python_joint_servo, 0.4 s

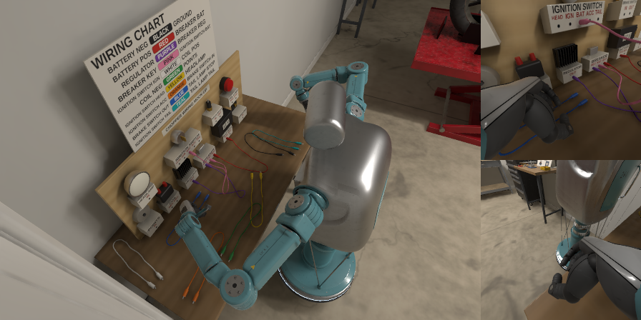R joints 129 87 -130 114 -69 108 104, 250 -451 900, -39 -47 -79, -48 84 -26, 10, tips 18 29 107, 17 65 107, 6 43 74. L joints 63 78 -62 106 103 -40 15, 504 299 895, -10 -52 -85, -98 19 0, 11, tips 18 -29 106, 18 -65 107, 6 -44 74. Torso joints 233. Base. Camera 15 678 1927, 35 -52 -78, -87 -49 -6
right.servo_j([2.249, 1.511, -2.271, 1.983, -1.213, 1.881, 1.819])
right.gripper.move(0.010)
right.move_thumb(0.018, 0.029, 0.107)
right.move_index(0.017, 0.065, 0.107)
right.move_middle(0.006, 0.043, 0.074)
left.servo_j([1.103, 1.369, -1.078, 1.853, 1.805, -0.699, 0.263])
left.gripper.move(0.011)
left.move_thumb(0.018, -0.029, 0.106)
left.move_index(0.018, -0.065, 0.107)
left.move_middle(0.006, -0.044, 0.074)
torso.move(0.233)
base.move(0.000, 0.000, 0.000)

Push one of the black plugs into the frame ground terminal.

right.servo_j([2.251, 1.513, -2.270, 1.984, -1.212, 1.883, 1.820])
right.move_middle(0.006, 0.044, 0.074)
left.servo_j([1.108, 1.197, -1.195, 1.826, 1.394, -0.544, 0.703])
left.gripper.move(0.010)
